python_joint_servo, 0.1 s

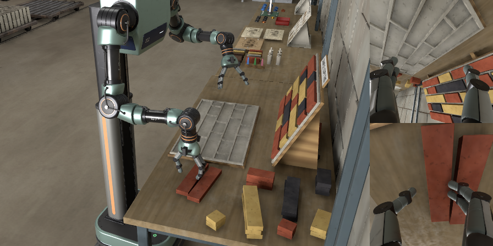R joints 0 17 96 17 -95 5, 424 -328 892, 2 0 -100, 100 -6 2, 63, tips 0 -39 146, 12 41 147, -12 41 147. L joints -16 47 123 59 -69 -116, 422 271 1033, 36 -40 -85, 74 67 0, 126, tips 0 75 145, 12 -74 147, -12 -74 147. Torso joints 880. Base. Camera 879 -1488 1791, -33 81 -48, 92 38 0
right.servo_j([0.004, 0.290, 1.675, 0.291, -1.657, 0.088])
right.gripper.move(0.063)
right.move_thumb(0.000, -0.039, 0.146)
right.move_index(0.012, 0.041, 0.147)
right.move_middle(-0.012, 0.041, 0.147)
left.servo_j([-0.272, 0.813, 2.152, 1.022, -1.198, -2.022])
left.gripper.move(0.126)
left.move_thumb(0.000, 0.075, 0.145)
left.move_index(0.012, -0.074, 0.147)
left.move_middle(-0.012, -0.074, 0.147)
torso.move(0.880)
base.move(0.000, 0.000, 0.000)

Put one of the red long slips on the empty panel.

right.servo_j([-0.005, 0.293, 1.677, 0.296, -1.664, 0.089])
right.gripper.move(0.048)
right.move_index(0.012, 0.036, 0.147)
right.move_middle(-0.012, 0.035, 0.147)
left.servo_j([-0.272, 0.814, 2.153, 1.022, -1.199, -2.021])
